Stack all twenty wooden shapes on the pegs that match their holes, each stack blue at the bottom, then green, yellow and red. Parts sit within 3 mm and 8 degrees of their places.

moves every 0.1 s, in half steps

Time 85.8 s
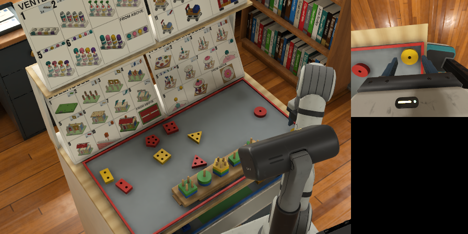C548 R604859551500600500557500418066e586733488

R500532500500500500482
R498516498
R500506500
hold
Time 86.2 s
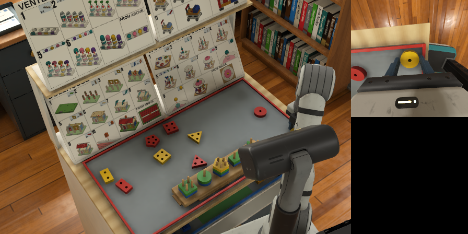C548 R604862551500600500557500418051e587735490

hold
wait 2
R500496500500500500496
R498486500
R496464496
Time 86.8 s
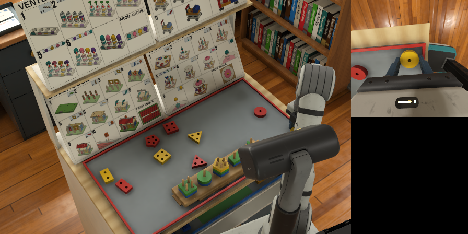C548 R604860551500600500557500418051e587734489

R488440492
R468418481
R443408467
R419420451
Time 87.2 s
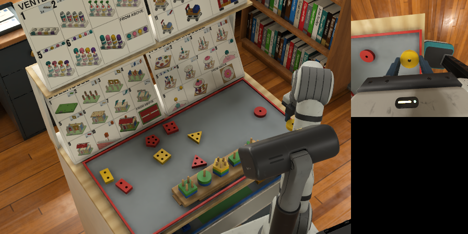C548 R595843546500600501557500418051e581726478

R403444442
R393468438
R389484434
R387496432
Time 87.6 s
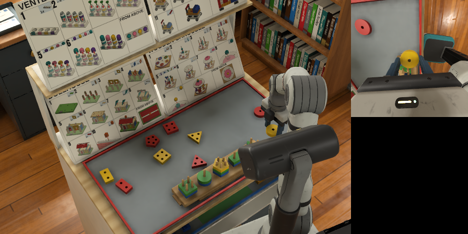C548 R572837532501600500557500418051e571718462

R385500434
R385502436
R385500434
R385500432
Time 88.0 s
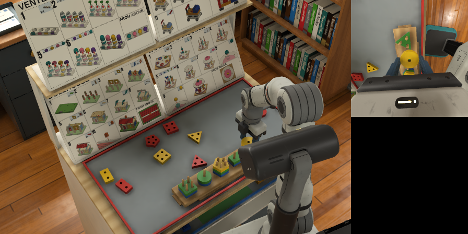C548 R548837517501600500557500418051e565716451

R383500434
R383502434
R385504436
R391506436
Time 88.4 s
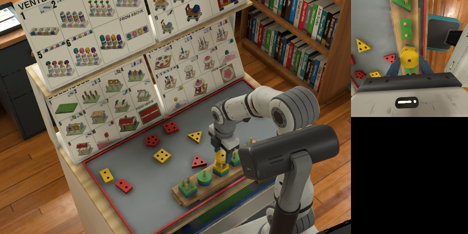C548 R523837503501600501557500418051e561715446

R401510440
R427514455
R454514475
R478510490
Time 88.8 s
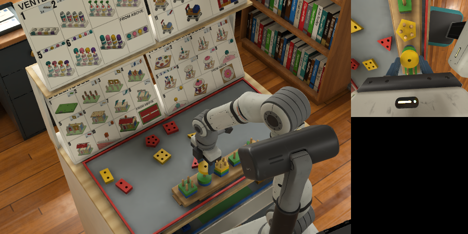C548 R510839495500600500557500418051e555716446

hold
hold
hold
R500506500
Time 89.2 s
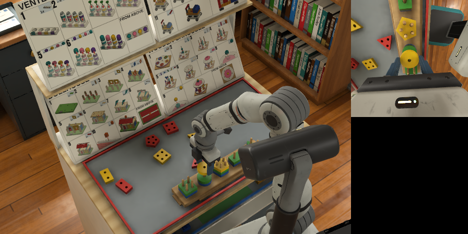C548 R510840495500600500557500418051e555716446

R500514500
R502518500
R502522500
R502528500
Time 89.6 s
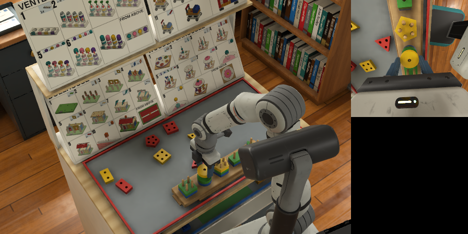C548 R510844495500600500557500418051e553716448

R500532500
R500528500
R500520500
hold
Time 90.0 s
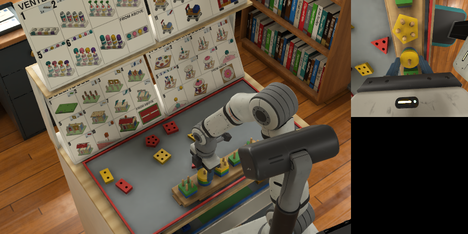C548 R510850495500600500557500418051e549718452

R500502500
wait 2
R500498500500500500514
R500498500500500500511
R500496500
